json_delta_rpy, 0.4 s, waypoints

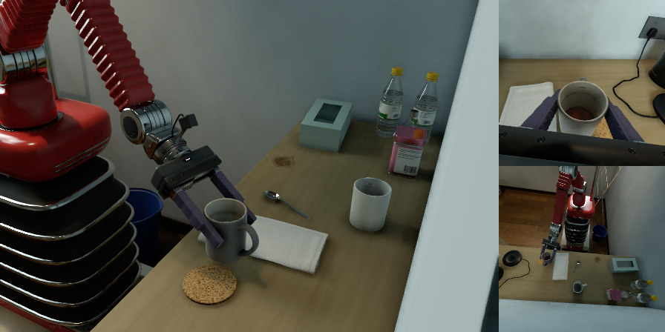R 792 -217 102, 83 -23 -52, -27 -96 0, 78. Camera 1097 -804 602, -37 79 -49, 90 44 2

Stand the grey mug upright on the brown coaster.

{"arm": {"position": {"x": -6.0, "y": -59.5, "z": -24.2}, "rotation": {"roll": -0.4, "pitch": -0.2, "yaw": -4.4}, "grip": 0.51}}
